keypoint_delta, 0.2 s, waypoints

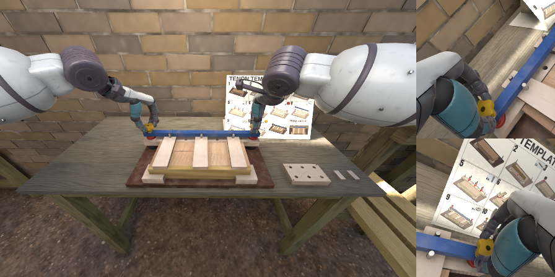R 186 293 475, -2 100 0, 27 0 96, 24, tips 22 35 153, 30 81 154, 5 79 154. L -240 292 476, -1 100 0, -42 -1 -91, 26, tips 21 -37 153, 30 -82 154, 6 -84 154. Camera 419, 0 60 80, 100 0 0

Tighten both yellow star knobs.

R498502503499500517510500479t502519494i499488497m501495498 L498502501500500520505500480t503482494i500509497m500506497
